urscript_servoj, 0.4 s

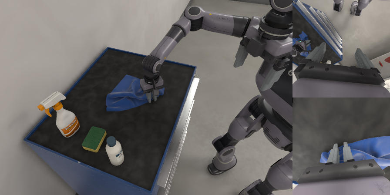R joints 94 50 -112 80 -84 72 -60, 508 -356 885, 1 0 -100, 100 -3 1, 18. L joints 137 -2 -96 73 -43 97 -105, 338 -49 1228, 0 0 -100, 0 100 0, 94. Torso joints 390. Camera 756 213 1595, -24 -62 -75, -92 39 -3
servoj([1.6492, 0.8774, -1.9570, 1.3922, -1.4593, 1.2517, -1.0494]) # right
rq_move(208) # right
servoj([2.3948, -0.0296, -1.6768, 1.2786, -0.7452, 1.6923, -1.8244]) # left
rq_move(0) # left
set_torso([0.390])

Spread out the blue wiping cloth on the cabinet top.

servoj([1.6373, 0.8562, -1.9501, 1.3461, -1.4455, 1.2537, -1.0684]) # right
rq_move(249) # right
servoj([2.3941, -0.0314, -1.6769, 1.2743, -0.7452, 1.6941, -1.8261]) # left
